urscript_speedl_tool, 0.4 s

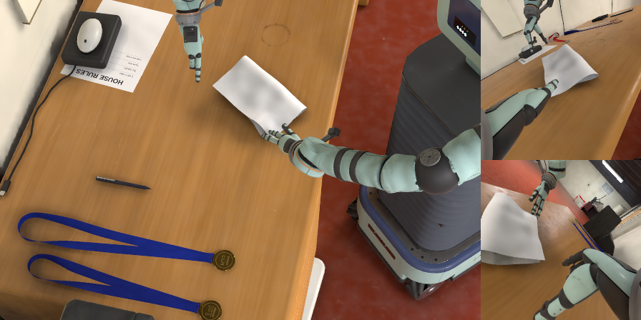R -195 1426 1096, 1 100 0, -1 0 -100, 61, tips 13 -11 103, 13 88 104, 6 37 62. L 49 1499 873, 26 92 28, 83 -6 -56, 24, tips 47 -87 63, 22 -118 85, 4 -129 85. Camera 2253, -5 87 49, 100 6 0

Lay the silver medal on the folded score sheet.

speedl(in_tool([-0.010, -0.123, -0.003, -0.01, 0.00, 0.52]), a=5) # right
rq_move(114) # right
set_thumb([0.000, 0.024, -0.002]) # right
set_index([0.000, -0.034, -0.014]) # right
set_middle([0.000, 0.000, 0.000]) # right
speedl(in_tool([0.000, 0.000, 0.000, 0.00, 0.00, 0.00]), a=5) # left
rq_move(181) # left
set_thumb([0.000, 0.000, 0.000]) # left
set_index([0.000, 0.000, 0.000]) # left
set_middle([0.000, 0.000, 0.000]) # left
